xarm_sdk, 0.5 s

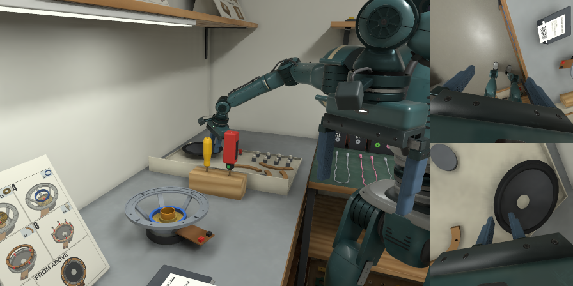R 83 -800 65, 1 -31 -95, 2 -95 31, 32. L 457 120 336, 0 0 -100, 0 -100 0, 110. Base. Camera 852 353 524, -53 -79 -30, -83 55 2
right.set_servo_cartesian([82.5, -800.4, 64.7, 162.1, -0.1, 1.4])
right.set_gripper_position(246)
left.set_servo_cartesian([456.7, 119.9, 335.5, 180.0, 0.0, 0.0])
left.set_gripper_position(850)
base.move(0.0, 0.0, 0.0)

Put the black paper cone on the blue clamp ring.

right.set_servo_cartesian([82.1, -799.9, 51.7, 162.1, -0.1, 1.4])
left.set_servo_cartesian([456.8, 120.0, 335.5, 180.0, 0.0, 0.0])
